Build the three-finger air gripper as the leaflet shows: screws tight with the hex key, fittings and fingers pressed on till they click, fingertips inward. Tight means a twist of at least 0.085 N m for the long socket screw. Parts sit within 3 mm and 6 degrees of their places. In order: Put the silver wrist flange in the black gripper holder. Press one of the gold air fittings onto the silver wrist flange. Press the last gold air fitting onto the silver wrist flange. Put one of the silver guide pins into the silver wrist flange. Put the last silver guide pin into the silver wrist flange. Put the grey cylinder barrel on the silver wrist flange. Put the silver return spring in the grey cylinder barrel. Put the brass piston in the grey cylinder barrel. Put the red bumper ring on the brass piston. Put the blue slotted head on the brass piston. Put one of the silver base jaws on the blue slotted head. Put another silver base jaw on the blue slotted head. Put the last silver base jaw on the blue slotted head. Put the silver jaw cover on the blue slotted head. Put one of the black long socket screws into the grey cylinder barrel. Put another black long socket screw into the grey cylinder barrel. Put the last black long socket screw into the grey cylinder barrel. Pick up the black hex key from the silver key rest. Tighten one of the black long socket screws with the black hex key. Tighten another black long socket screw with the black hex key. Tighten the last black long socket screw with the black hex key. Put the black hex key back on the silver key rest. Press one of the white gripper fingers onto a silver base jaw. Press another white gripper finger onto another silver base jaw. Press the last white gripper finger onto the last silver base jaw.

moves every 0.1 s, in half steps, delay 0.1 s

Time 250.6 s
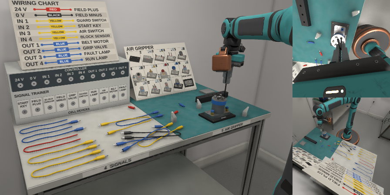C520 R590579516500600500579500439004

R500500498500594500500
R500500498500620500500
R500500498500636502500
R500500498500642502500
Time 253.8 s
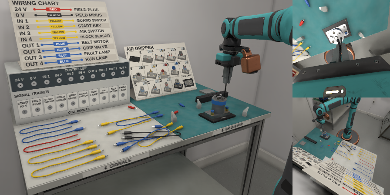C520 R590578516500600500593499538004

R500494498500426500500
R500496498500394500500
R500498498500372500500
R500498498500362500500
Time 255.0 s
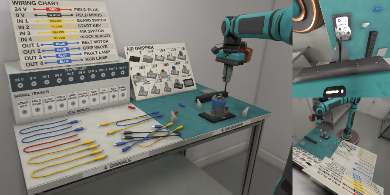C520 R590577516500600500425500566004

R500498498500358500500
R500498498500356500500
R500498498500356500500
R500498498500356500500
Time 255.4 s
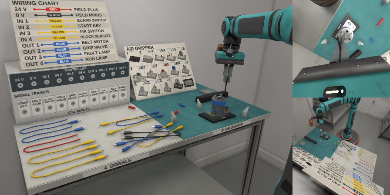C520 R590577516500600500400500502004

R500498498500356500500
R500498498500358500500
R500498498500358500500
R500498498498358500500
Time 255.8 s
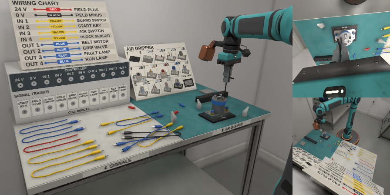C520 R590577516501600500437501423004

R500498498498356500500
R500498498498356500500
R500498498500356500500
R500498498500358500500
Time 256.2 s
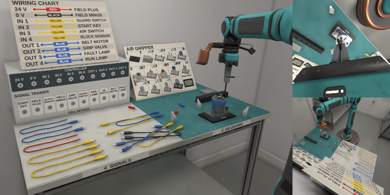C520 R590577516500600500502500400004

R500498498500372500500
R500498498498396500500
R500498498498430500500
R500500498
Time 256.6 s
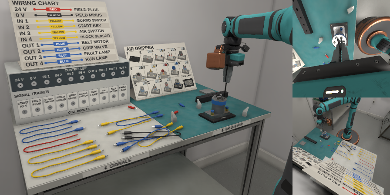C520 R590577516500600500568500427004

R500502498
R500506498
R500506498500498500500
R500506498
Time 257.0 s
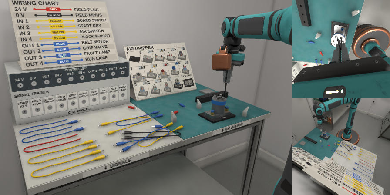C520 R590578516500600500579500439004

R500504498
R500502498
hold
hold
R500500498500522500500
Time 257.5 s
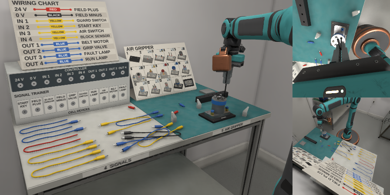C520 R590579516500600500580500439004

R500500498500548500500
R500500498500584500500
R500500498500614500500
R500500498500632500500
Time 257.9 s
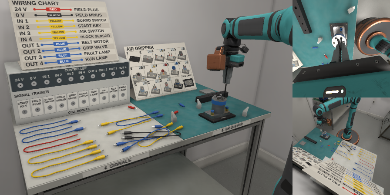C520 R590579516500600500552500415004

R500500498500642500500
R500500498502644500500
R500500498502644500500
R500500498502644500500
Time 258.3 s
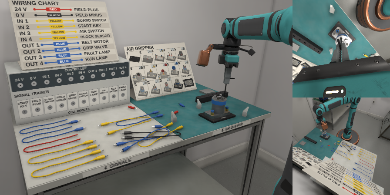C520 R590579516500600500476500403004

R500500498500644500500
R500500498500644500500
R500500498500644500500
R500500498502646500500
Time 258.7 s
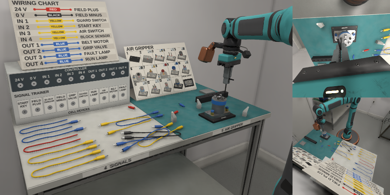C520 R590579516500600499413499450004

R500500498502646500500
R500500498500644500500
R500500498500644500500
R500500498500644498500
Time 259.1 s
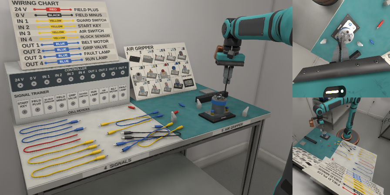C520 R590579516499600500404499528004

R500500498500644498500
R500500498500644498500
R500500498500644500500
R500500498500646500500
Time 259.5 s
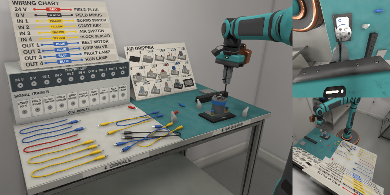C520 R590579516500600500454499589004

R500500498500638500500
R500500498500618500500
R500500498498590500500
R500500498498556500500
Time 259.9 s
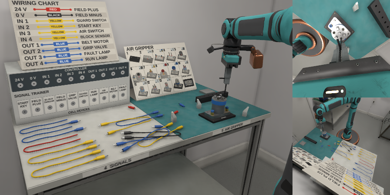C520 R590579516500600501520499598004

hold
hold
hold
hold
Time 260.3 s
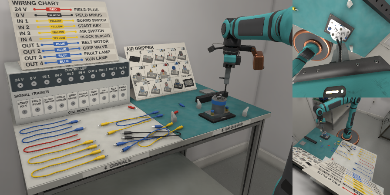C520 R590579516500600500531500595004

R500500498500484500500
R500496496500468500500
R500482496500468500500
R498466496500474500500
R494460494500458500500
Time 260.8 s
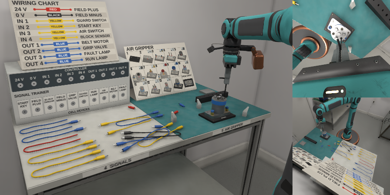C520 R590578516500600500517500598004

R490466491500428500500
R488476493500398500500
R490484493500380500500
R492490494500370500500
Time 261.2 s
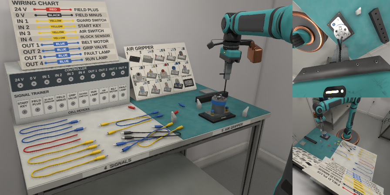C520 R589573515500600500477500597004

R494494494502366500500
R492494494502366502500
R492494494502366502500
R492494494500366500500
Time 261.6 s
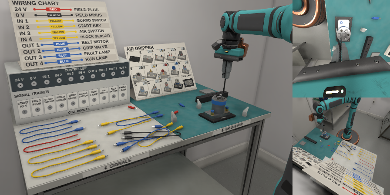C520 R587572514500600500417500556004

R492494494500366500500
R492494494500366500500
R492494492500366500500
R492494492500366500500
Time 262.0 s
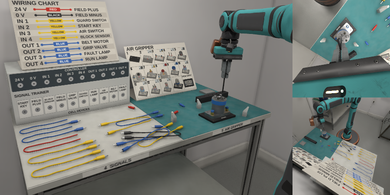C520 R586572514500600500401500484004

R490494491500364500500
R490494493500364500500
R492496494500364500500
R492496496498366500500
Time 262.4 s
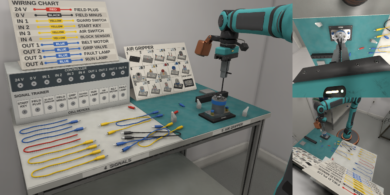C520 R585571513500600500432500426004

R494498496498366500500
R494498496498366500500
R494500494500368500500
R492502492500376500500
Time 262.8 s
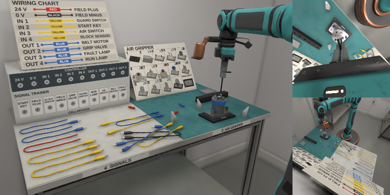C520 R584571512501600500511500401004

R488506491500390500500
R490516493500424500500
R492522496
R496518496
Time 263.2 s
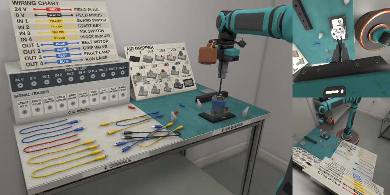C520 R582573511500600500563500422004

R498510498500496500500
hold
hold
hold
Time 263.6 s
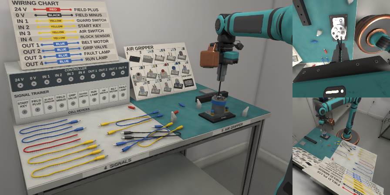C520 R582575511500600500565500424004

R500504496500502500500
R500510496
R500512496
R500508498500502500500
R500506498
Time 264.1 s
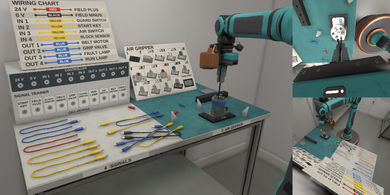C520 R582577511500600500565500424004

R500504498
R500504498
R500504498
hold
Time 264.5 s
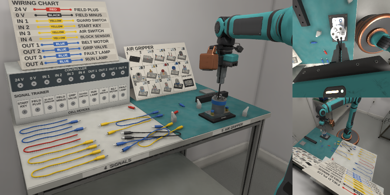C520 R582578511500600500564500423004

R500502498
hold
hold
R500500498498520500500
R500500498498542500500
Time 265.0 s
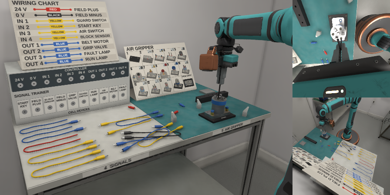C520 R582578511500600500563500422004

R500500498498580500500
R500500498500612502500
R500500498500634502500
R500502498500644500500
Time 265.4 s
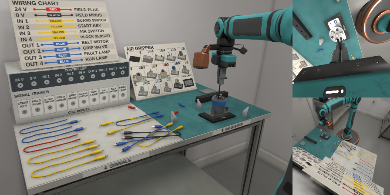C520 R582578511500600499524499403004

R500502498500646500500
R500500498500646500500
R500500498502646500500
R500500498502646500500
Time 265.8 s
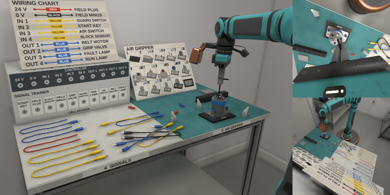C520 R582578511500600499438499422004

R500500498502646500500
R500500498500646500500
R500500498500648500500
R500500498500648500500
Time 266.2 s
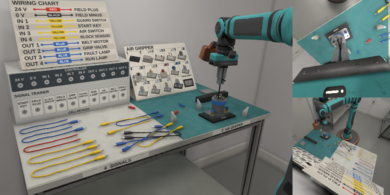C520 R582578511499600500400499492004

R500500496500646500500
R500500496500646500500
R500500498500646500500
R500500498498646500500
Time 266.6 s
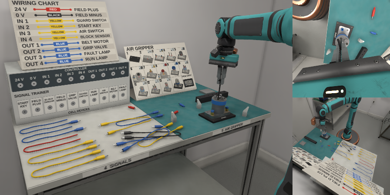C520 R582578511499600501426499568004

R500500498498646500500
R500500498498646500500
R500500498498646498500
R500500498498646500500
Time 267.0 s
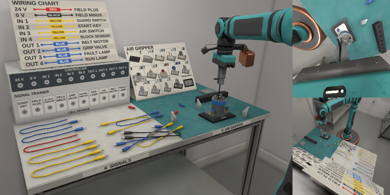C520 R582578511500600501489499599004

R500500498500646500500
R500500496500646500500
R500500496500644500500
R500500498498622500500
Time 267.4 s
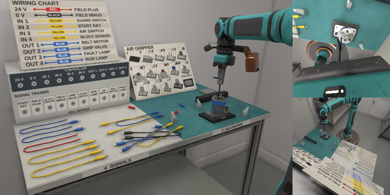C520 R582578511500600501573499569004

R500500498498592500500
R500498498498544500500
R500494498500502500500
R500492498500484500500
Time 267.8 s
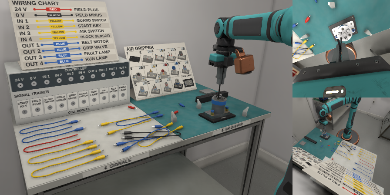C520 R582578511501600500592499538004

R502488498500482500500
R500488498500474500500
R500490498500458500500
R500494498500424500500
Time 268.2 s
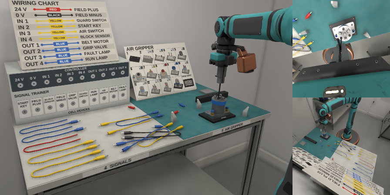C520 R582577511500600500586499552004

R500496498500394500500
R502498498500370500500
R502498498500362500500
R500498498502358500500
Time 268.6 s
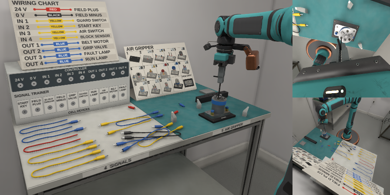C520 R582577511500600500537500593004

R500498498502358500500
R500496498502356500500
R500496498502356500500
R500496498500356500500
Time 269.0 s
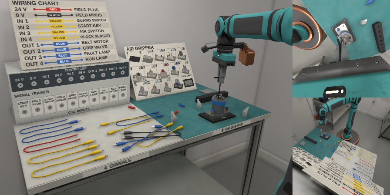C520 R582577511500600500468500595004

R500498498500358500500
R500498498500358500500
R500498498502356500500
R500498498502356500500
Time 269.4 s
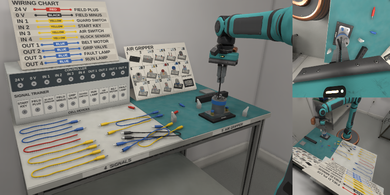C520 R582577511500600500410500543004

R500498498500356500500
R500498498500358500500
R500498498500358500500
R500498498500356502500
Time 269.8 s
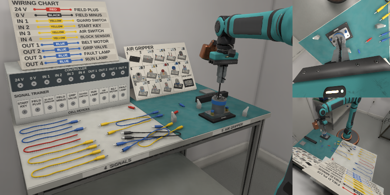C520 R582577511500600500411500455004

R500498498500356500500
R500498498498356500500
R500498498498356500500
R500498498498356500500
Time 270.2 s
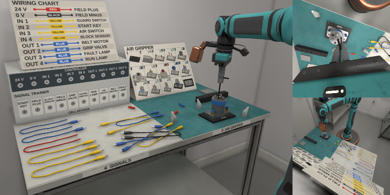C520 R582577511500600500471500404004

R500498498500358500500
R500498498500358500500
R500498498500358500500
R500498498498374500500
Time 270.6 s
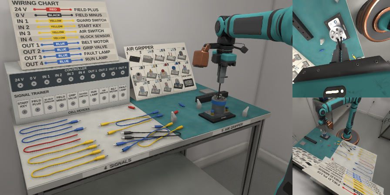C520 R582577511500600500548500412004

R500498498500400500500
R500498498500434500500
R500500498
R500502498
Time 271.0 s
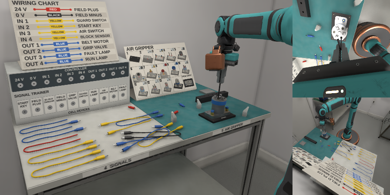C520 R582577511500600500581500442004

R500504498
R502506498
R502506498
hold
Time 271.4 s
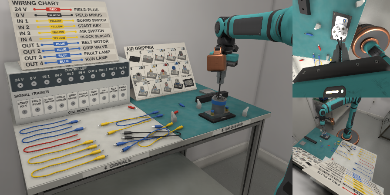C520 R582578511500600500583500444004

R500502496
hold
hold
R500500498498526500500
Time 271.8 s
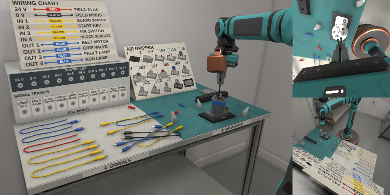C520 R582578511500600500583500444004

R500500498498558500500
R500500498498594500500
R500500498498620500500
R500500498500634500500
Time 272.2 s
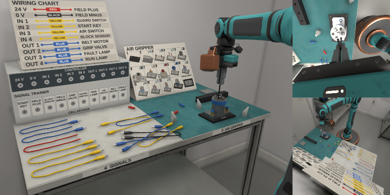C520 R582578511500600500553500415004

R500500498500642500500
R500500498500644500500
R500500498500644500500
R500500498500644500500
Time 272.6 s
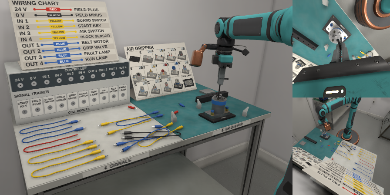C520 R582578511500600499477499403004

R500500498502644500500
R500500496502644500500
R500500496502644500500
R502500498500644500500
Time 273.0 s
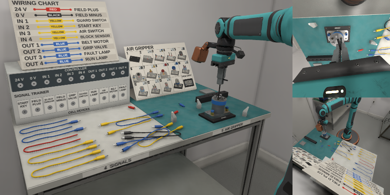C520 R582578511499600500419500441004

R502500498500644500500
R502500498500644500500
R500500498500644498500
R500500498500644498500
